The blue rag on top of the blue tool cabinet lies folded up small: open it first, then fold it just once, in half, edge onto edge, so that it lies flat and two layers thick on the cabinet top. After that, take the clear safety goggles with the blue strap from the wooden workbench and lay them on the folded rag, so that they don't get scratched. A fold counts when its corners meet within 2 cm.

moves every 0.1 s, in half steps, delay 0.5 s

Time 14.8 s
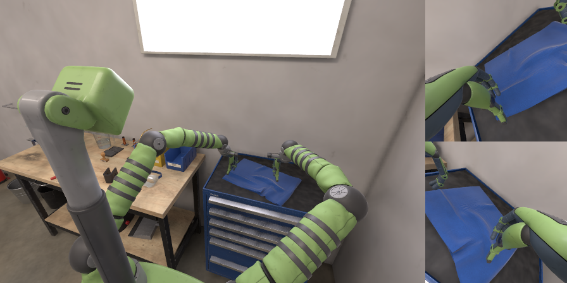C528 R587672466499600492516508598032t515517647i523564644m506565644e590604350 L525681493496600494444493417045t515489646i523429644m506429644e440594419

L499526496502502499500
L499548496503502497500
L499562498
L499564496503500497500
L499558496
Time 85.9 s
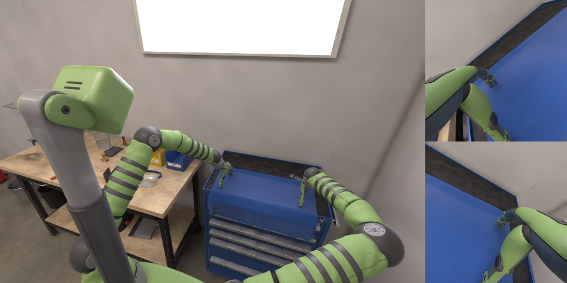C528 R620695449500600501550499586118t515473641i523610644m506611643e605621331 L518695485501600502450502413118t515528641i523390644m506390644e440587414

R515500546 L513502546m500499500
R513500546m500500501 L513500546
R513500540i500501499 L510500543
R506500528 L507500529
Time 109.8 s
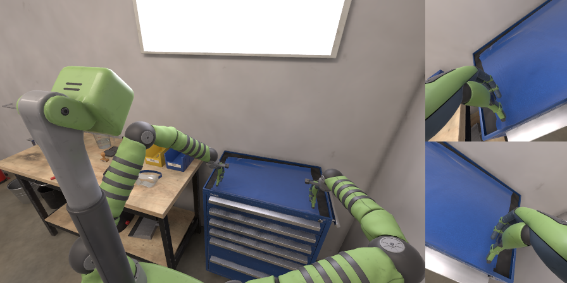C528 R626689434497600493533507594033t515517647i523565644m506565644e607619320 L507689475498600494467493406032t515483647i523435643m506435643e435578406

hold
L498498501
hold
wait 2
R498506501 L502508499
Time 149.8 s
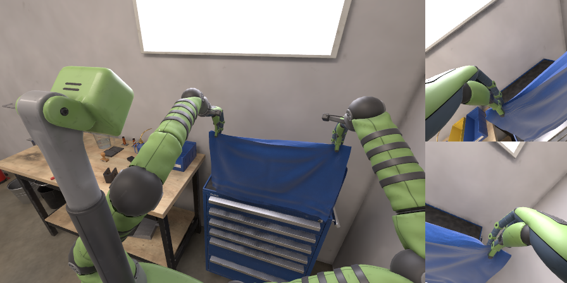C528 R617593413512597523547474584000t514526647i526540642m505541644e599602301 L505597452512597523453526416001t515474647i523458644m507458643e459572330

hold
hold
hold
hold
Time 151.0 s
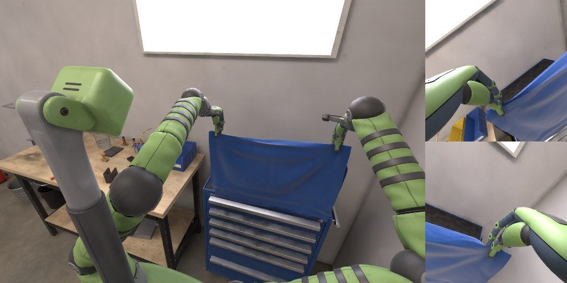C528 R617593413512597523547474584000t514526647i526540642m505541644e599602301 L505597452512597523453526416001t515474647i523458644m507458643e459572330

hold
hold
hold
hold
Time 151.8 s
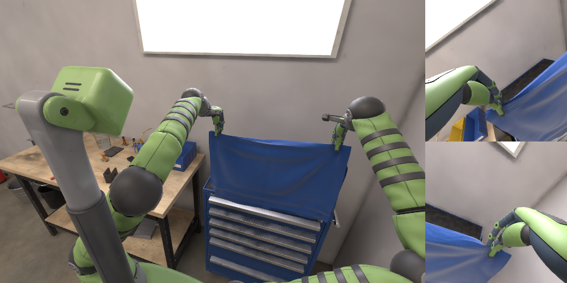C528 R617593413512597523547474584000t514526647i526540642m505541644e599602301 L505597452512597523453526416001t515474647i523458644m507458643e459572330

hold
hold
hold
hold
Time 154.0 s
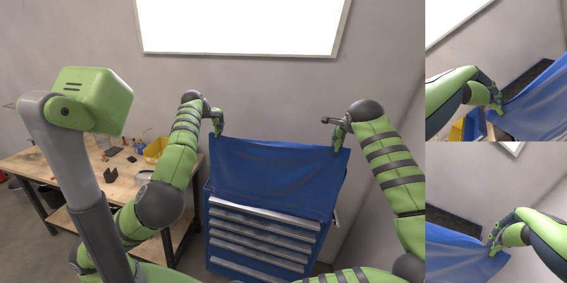C528 R617597412513596523547474584000t514526647i526540642m505541644e601605297 L505600451512596523453526416001t515474647i523458644m507458643e471583327

R513614544505498496500 L511608545506500498500e511502530
R522592575505498496500 L520588576507500497500e520500565
R530570602507500495500 L530568602507500495500e531508593
R536552617507500497500 L535554615507500495500t502469496e537516608
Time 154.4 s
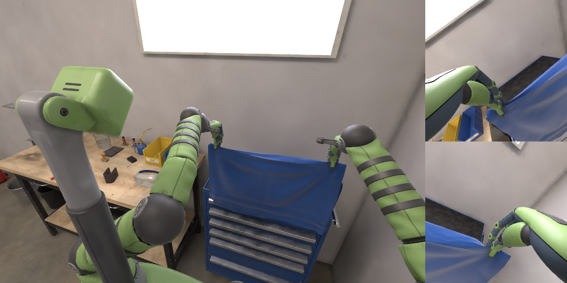C528 R616615410514596525547471583000t514526647i526540642m505541644e604616289 L504616448514596525453529416001t515474647i523458644m507458643e472586321

R538542622507500497500 L540544622507500495500e538524616
R538540622507500495500 L539540624507500495500e537532619
R537546621507500495500 L540546622507500495500e534540618
R538556616507500495500 L537554619507500495500e533550614
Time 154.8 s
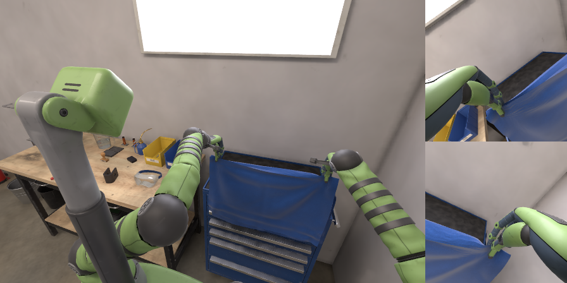C528 R619634417516595528546468583000t514526647i526540642m505541644e608625293 L507634456515595528454532417001t515474647i523458644m507458643e475586329

R536568611507500495500 L536568611507502495500m498510495e531558610
R533578603507500495500 L533578605e531566604
R530588596507500495500 L531588597506502498500e529574598
R527596588 L528596592506500498500e527582593
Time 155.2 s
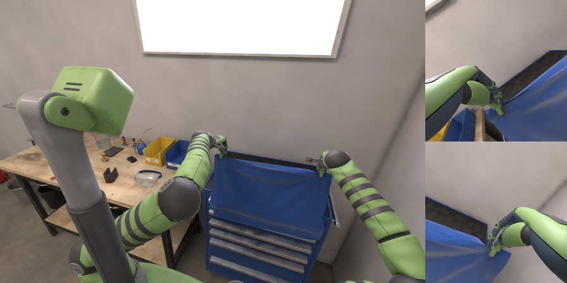C528 R625641437517594531546465582000t514526647i526540642m505541644e610629309 L513642476517593531455536418001t515474647i523458644m507458643e481591347

R524606581505500496500 L527606582505500496500e526588584
R521610573 L524612574505500496500e523592577
R520612563 L519612566e520594569
R516608554504500499500 L517610556e515592563
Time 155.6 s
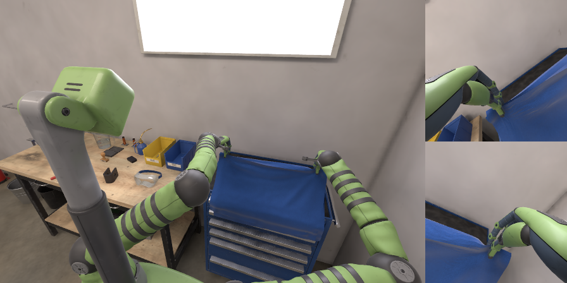C528 R632653455519592534545461581000t514526647i526540642m505541644e611637324 L520653494519592534455539420001t515475647i523458644m507458643e486600364

R512598543 L513600546
R508586531 L510588537
R504568522e490548525 L506572528
R504554516501500497500 L504558522
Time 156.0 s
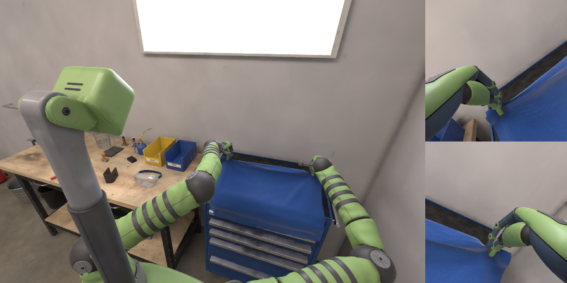C528 R636670469520591536544459580000t514526647i526540642m505541644e610648334 L524670507520591536455541420001t515475647i523458644m507458643e489614377

R502540512 L503544518
R501530508 L501534515502500499500
R500516504
hold
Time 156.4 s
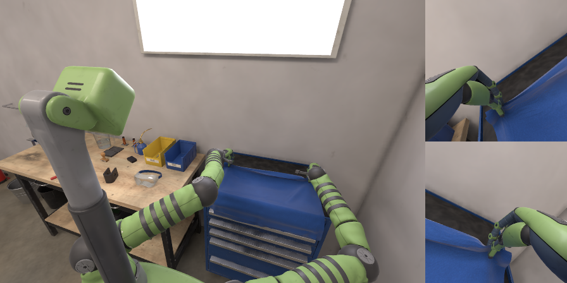C528 R639686476520591537544458579000t514526647i526540642m505541644e608657340 L527686515520591536455542421001t515475647i523458644m507458643e491625385

hold
L497500499
hold
hold
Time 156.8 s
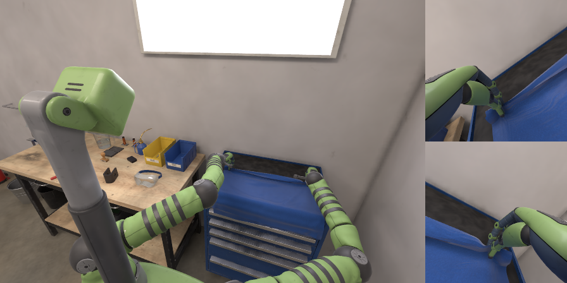C528 R640693478521590537544457579000t514526647i526540642m505542644e607661341 L528694518520591537456542421001t515475647i523458644m507458643e491630388

hold
hold
hold
hold
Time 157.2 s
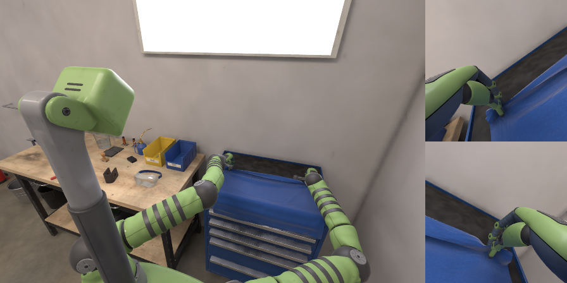C528 R640694478521590537544457579000t514526647i526540642m505542644e607661341 L528694519520591537456542421001t515474647i523458644m507458643e491631388

hold
L500498500489500506500e489492517
L501498504476502511500e476486539
L501496502466500517500t502472497i495514492m498507496
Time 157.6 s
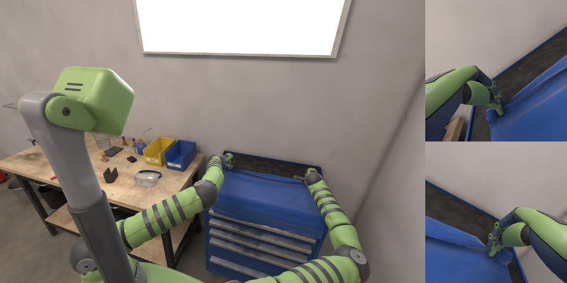C528 R640694478521591537544457579000t514526647i526540642m505542644e607661341 L528694519520591537456542421001t515474647i523458644m507458643e491631388

L494498496461500521500t501481499i498505496m499501498
L491498493459500522500t501496500i502491499m500489500
L493498498462500523500i505491500m500492500
L496500506463498521500t500503500i502488500m500488500
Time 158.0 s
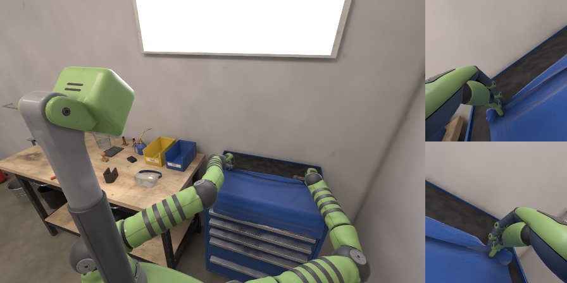C528 R640694478521590537544457579000t514526647i526540642m505542644e607661341 L529694518518593533454537419001t515474647i523458644m507458643e490630390

L498502507467498519500m500493500
L498502507472498515500t500506500i500494500m500493500
L499502503477500513500t500503500
L496500500485500510500t500506500i500496500m500495500
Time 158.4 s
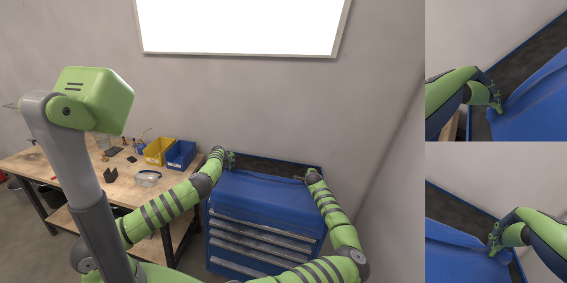C528 R640694478521590537544457579000t514526647i526540642m505542644e607661341 L528695517507599512451514414005t515470647i523450643m506450643e484629399

L494500496489500506500t500503500i500497500m500497500
L493500494t500506500i500495500m500495500
L495498491496500501500t500507500i500494500m500494500
Lt500507500
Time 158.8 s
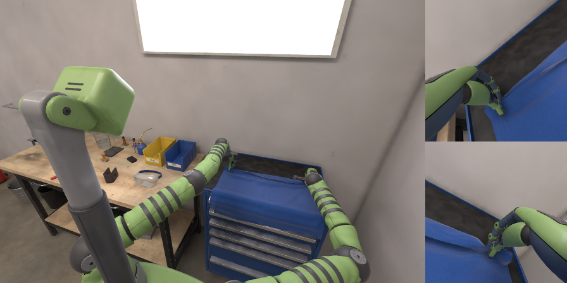C528 R640694478521591537544457579000t514526647i526540642m505542644e607661341 L528695518497600495451494413019t515475647i523441644m506441644e476636412

hold
L495498498
hold
hold
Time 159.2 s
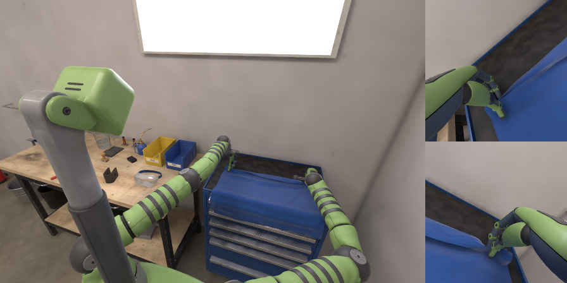C528 R640694478521590537544457579000t514526647i526540642m505542644e607661341 L527696517494599490452488413031t515482647i523436644m506436644e473638416

L497498497
hold
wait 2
L496498495
hold
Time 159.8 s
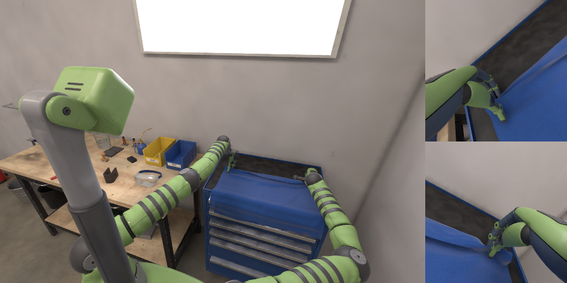C528 R640694478521591537544457579000t514526647i526540642m505542644e607661341 L527696517494599490451488413038t515486647i523433644m506433644e473638417

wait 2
L497496499
L500488511503500497500t500498500i500501500m500501500
L504480522507500495500t500493501i499505499m500502500e473520530
L503468531512500493500t500496500i500504500m500503500
L505464535516500492500t500493500i499505499m500503499
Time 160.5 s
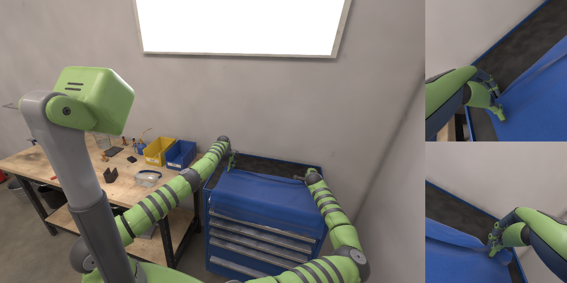C528 R640694478521591537544457579000t514526647i526540642m505542644e607661341 L527696516493599490451488413038t515486647i523433644m506433644e473638416

L507466536519500488500t500501499i500500501m500502500
L506472538521500488500t500498500i500501500
L505486536519500488500t500491500i500506498m500504499
L503494531517500489500t500499500i500501500m500500501
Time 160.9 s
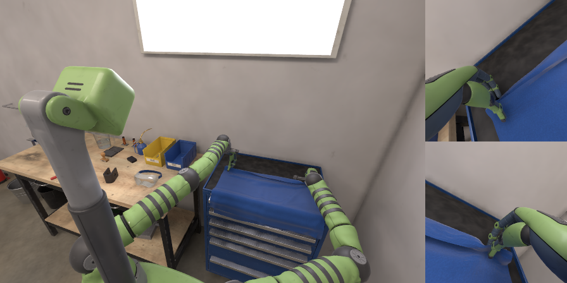C528 R640694478521590537544457579000t514526647i526540642m505542644e607661341 L528693520495600492451491413031t515481647i523436643m506435644e471639419

L501500521t500493500i500504499m500502499
Lt500505500i500497502m500500501
hold
hold
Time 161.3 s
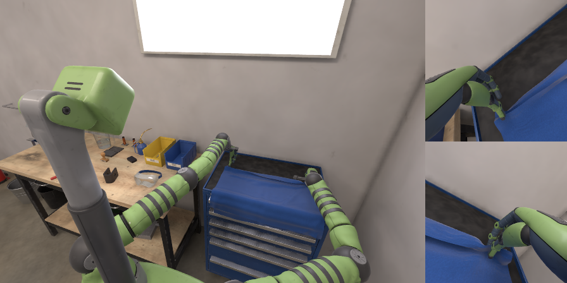C528 R640694478521590537544457579000t514526647i526540642m505542644e607661341 L530689526501600503451503413025t515478647i523439643m506437643e470639419

hold
hold
L488506496498500501500
L481516494497500503500
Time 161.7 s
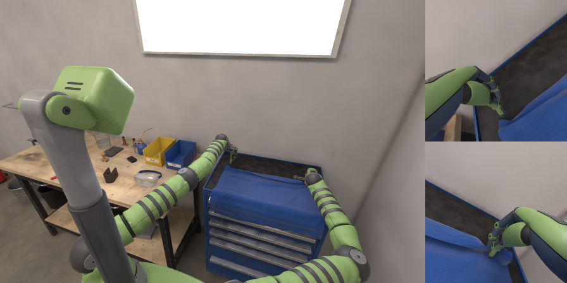C528 R640694478521591537544457579000t514526647i526540642m505542644e607661341 L531689530504600507451509413024t515478647i523439644m506438644e470639420

L480522493
L483522489495500504500
L487516483493500503500
L487512477491500504500
L487508473489500506500
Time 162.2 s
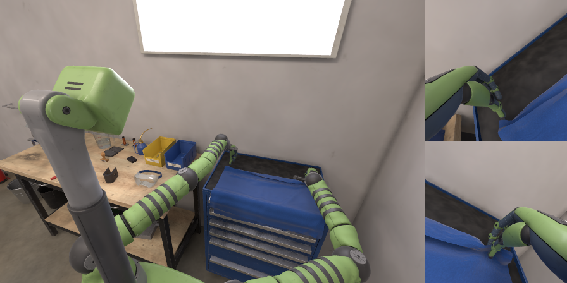C528 R640694478521591537544457579000t514526647i526540642m505542644e607661341 L530690530504600507451508413026t515479647i523439644m506438644e470640420

L489506470488500507500
L489502472488500507500
L488502475488500507500
L490504480491500505500
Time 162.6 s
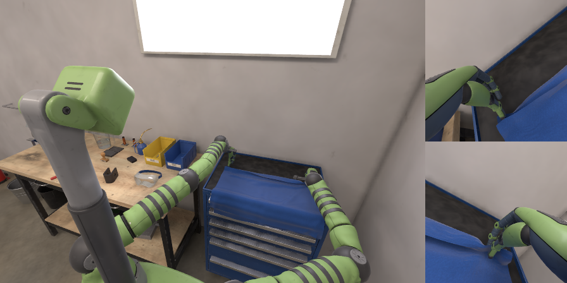C528 R640694478521590537544457579000t514526647i526540642m505542644e607661341 L528693528502600503451504413026t515480647i523439644m506438644e471640418

L492506486493500505500
L494504489
hold
hold
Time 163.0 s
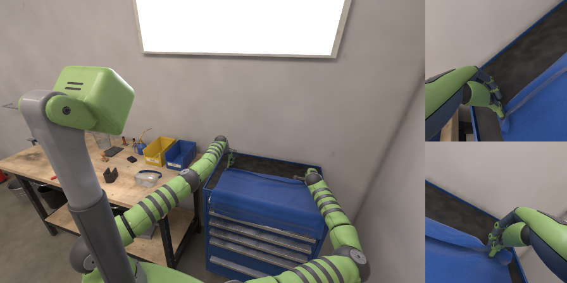C528 R640694478521591537544457579000t514526647i526540642m505542644e607661341 L526694523498600497451496413026t515480647i523439644m506438644e472639418

hold
hold
hold
L499486496503502497500
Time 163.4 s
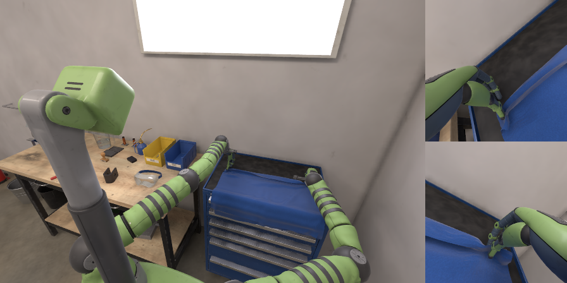C528 R640694478521591537544457579000t514526647i526540642m505542644e607661341 L526696521496600494451493413026t515480647i523439644m506438644e472640418

L502474495505502496500
L514468492509502495500
L529470491509502495500
L539480490509502495500
L541486491
L527492492
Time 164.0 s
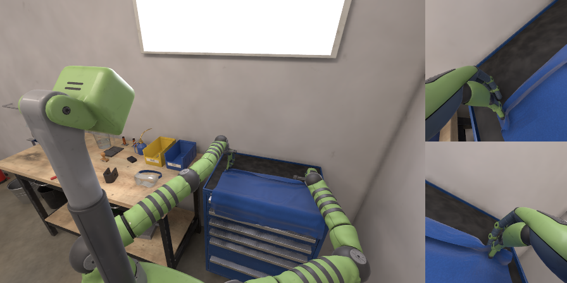C528 R640694478521591537544457579000t514526647i526540642m505542644e607661341 L526694521497600495451494413026t515480647i523439644m506438644e473639417

L513496495502500499500
hold
hold
L497496497
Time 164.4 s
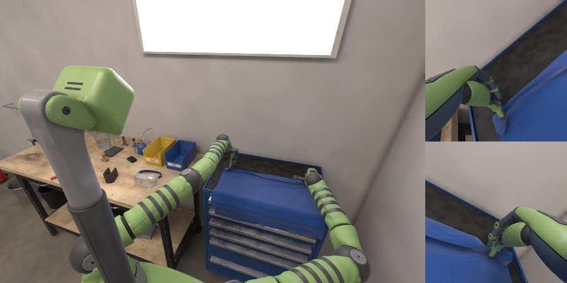C528 R640694478521590537544457579000t514526647i526540642m505542644e607661341 L532690520499600499450499414026t515480647i523439644m506438644e474637415

hold
hold
hold
L495496498
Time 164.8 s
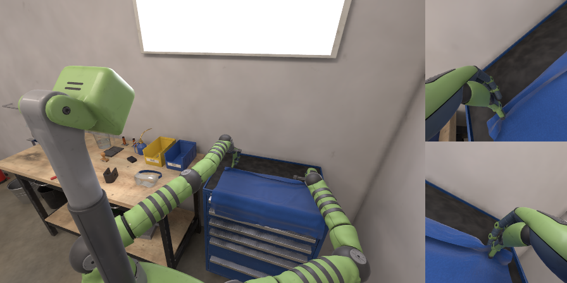C528 R640694478521590537544457579000t514526647i526540642m505542644e607661341 L534690520499600500450500414026t515480647i523439644m506438644e474638415

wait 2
L483502506
L473508514
L472518517
L480522510t500502500i500499500m500499500
L490522502
L495516498t500503500i500497500m500497500
L495510491t500503500i500497500m500497500
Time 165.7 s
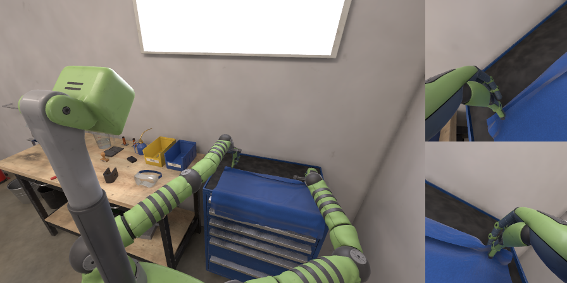C528 R640694478521590537544457579000t514526647i526540642m505542644e607661341 L533690521499600500450500414026t515480647i523439644m506438644e473638416

L492506484498500501500
L491504478496500501500t500504500i500496500m500496500
L493502475494500502500m500497500
L491500478494500502500t500504500i500496500m500496500
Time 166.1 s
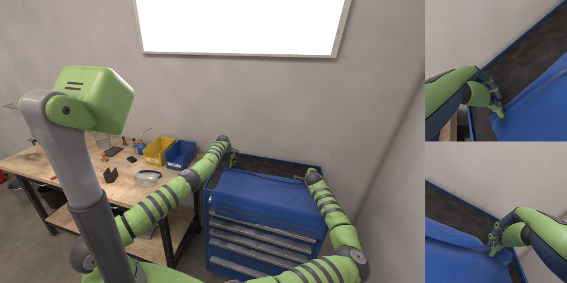C528 R640694478521591537544457579000t514526647i526540642m505542644e607661341 L530694523499600500449500414029t515481647i523438644m506437644e473639416

L491500482495500504500
L493502488495500504500
L495504493495500504500
hold
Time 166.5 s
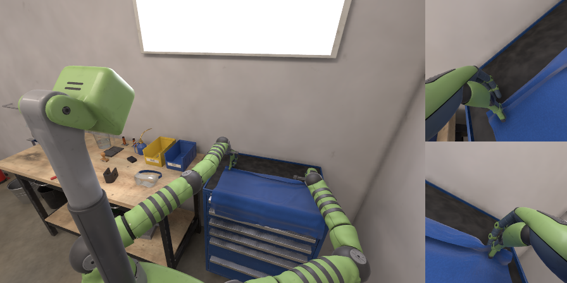C528 R640694478521590537544457579000t514526647i526540642m505542644e607661341 L530695521499600499449499414037t515485647i523433644m506433644e476639413

hold
hold
hold
L494482496
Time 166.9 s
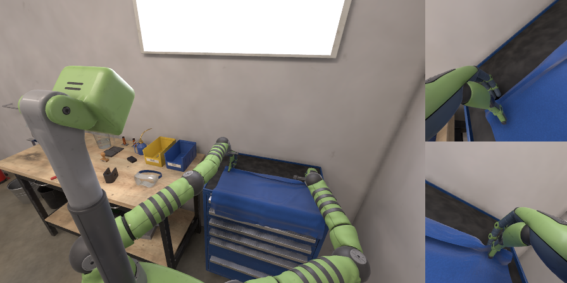C528 R640694478521590537544457579000t514526647i526540642m505542644e607661341 L529696518497600496450495414043t514488647i523430644m506430644e476638413

L493466492t501499500i500502500m500502500
L485456472t501498500i500503499m500502499
L478460446t501491501i500508498m500504499
L468476422t500497500i500503500m500503500
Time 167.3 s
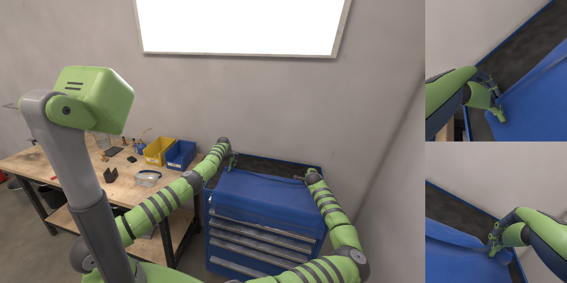C528 R640694478521590537544457579000t514526647i526540642m505542644e607661341 L529696518496600495450494414043t514488647i523430644m506430644e476639414

L465494413498500501500t500496500i500503500m500502500e560460400
L470518426496500501500t500487500i499508498m500505499e544482425
L479534450t500499500i500501500m500501500e529506453
L488540475497500503500t500503500i501497501e514516482
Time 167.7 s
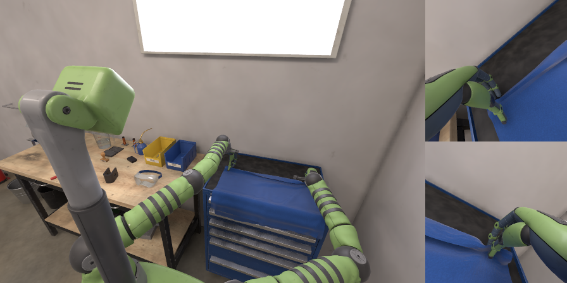C528 R640694478521591537544457579000t514526647i526540642m505542644e607661341 L527691515497600495450494414037t515486647i523434643m506433643e479634408

L492536490t500508499m500498501
L496522495
Lt500499499i500502500m500502500
L496504495t500497501i499503500m500501500
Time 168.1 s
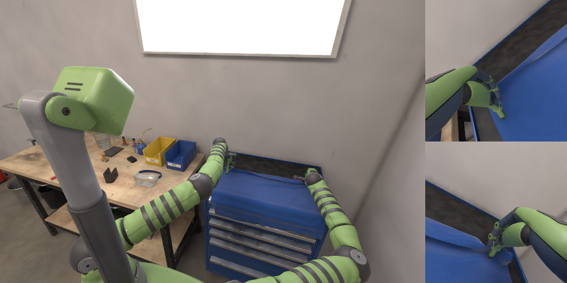C528 R640694478521590537544457579000t514526647i526540642m505542644e607661341 L523692503497600494450493414022t515476647i522441642m506437643e487629394

L495504493t500487501i499509498m500504499
L495502491t501476500i498514495m500508497
L493502492t501469498i498516494m500509497
L493504492t502472497i498513495m500509497
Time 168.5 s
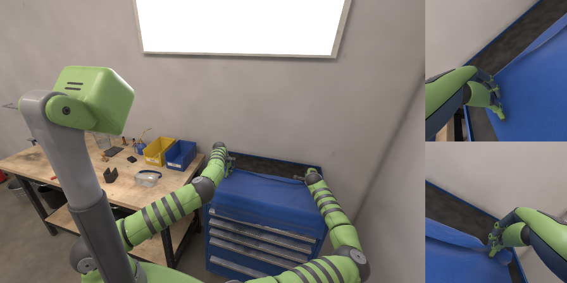C528 R640694478521590537544457579000t514526647i526540642m505542644e607661341 L522696502495600493450492414032t515483647i523436644m506436644e488630393

L493504492t502478496i499511497m500509498
L493504492t502481496i499512497m500507499
L493504492t502481496i499513496m499508499
L492504490t502481497i498513496m499508499
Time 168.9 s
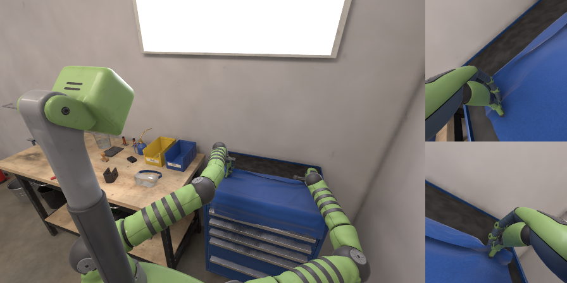C528 R640694478521590537544457579000t514526647i526540642m505542644e607661341 L522696501495600493450492414003t515465647i521450640m506444641e489630392

L492502490t502478497i497514496m499509498
L492502490t502474496i497515495m500510498
L492502490t502473495i497515494m500510497
Lt503472495i497515493
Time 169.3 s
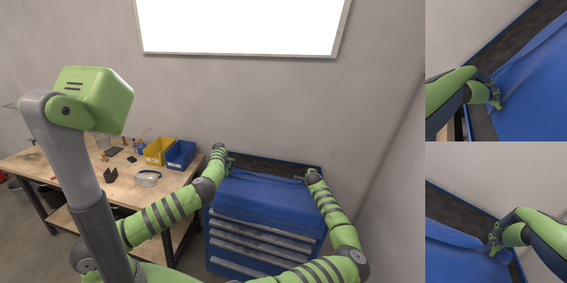C528 R640694478521591537544457579000t514526647i526540642m505542644e607661341 L522696500495600493450492414000t515463646i522451641m506448641e489629391

Lt502471495
L494496496m500509496
L493490494i497515493
L493486492
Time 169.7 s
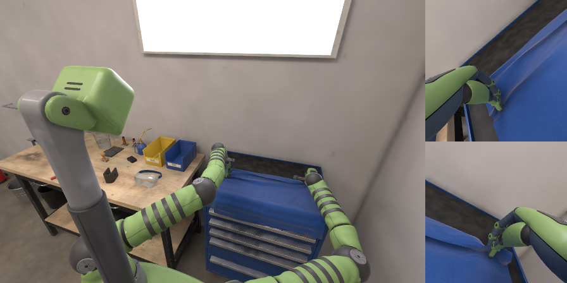C528 R640694478521590537544457579000t514526647i526540642m505542644e607661341 L521696499495600493450492414000t515464646i522454642m506451643e490629389

L495482491
L495484493
hold
hold
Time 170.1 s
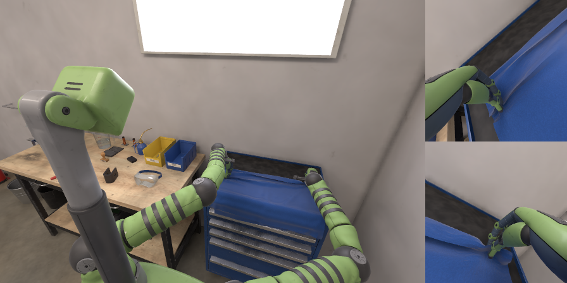C528 R640694478521591537544457579000t514526647i526540642m505542644e607661341 L520696498495600493450491414000t515464646i522454642m506451643e490628389

hold
hold
hold
hold
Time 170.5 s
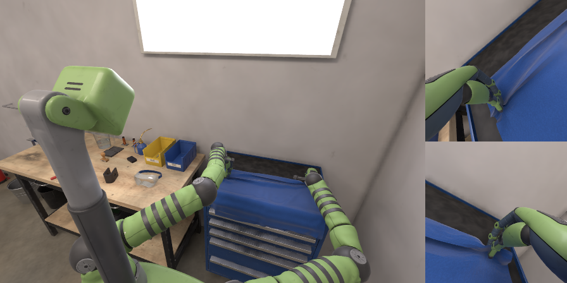C528 R640694478521590537544457579000t514526647i526540642m505542644e607661341 L520694497495600493450491414000t515464646i523454642m506451643e490627387

L500498500
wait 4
L495500493
L494502489i497514493
L494502489t502480497i498509496m500506497
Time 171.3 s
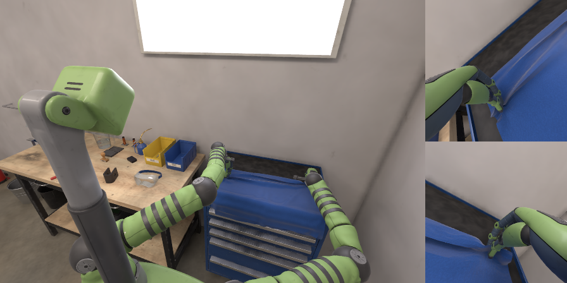C528 R640694478521590537544457579000t514526647i526540642m505542644e607661341 L520694497495600493450491414000t515465646i523454642m506451643e490627388

Lt501496499i499499499m500500499
Lt500507500i500492501m500495500
Lt500508500i500492501
Lt500509501i500493502m500495501
Lt500504500i500497501m500498501
Lt500501500
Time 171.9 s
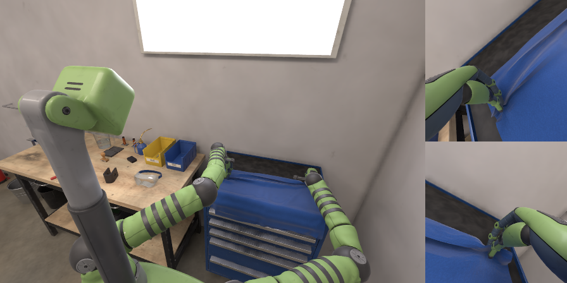C528 R640694478521590537544457579000t514526647i526540642m505542644e607661341 L520694496495600493450491414000t515465646i523454642m506451643e490626386

Lt500502500i500498500m500497500
L497488499
L497478499
L500466500t500503500i500497500m500497500
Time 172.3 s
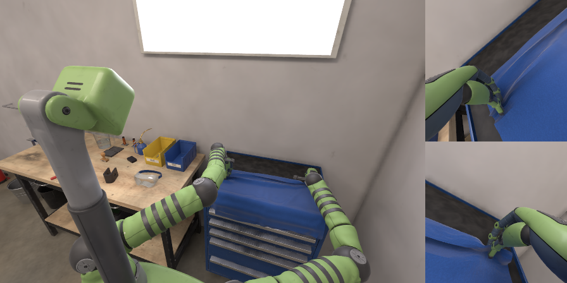C528 R640694478521590537544457579000t514526647i526540642m505542644e607661341 L520694496495600493450491414013t515473647i523445644m506445644e490626386

L504460505
L512462525t500506500i500495500m500495500
L517470551t500503500i500498500m500498500
L525480576t500507500i500494500m500494500
L528492586501500497500t500502500i500498500m500498500
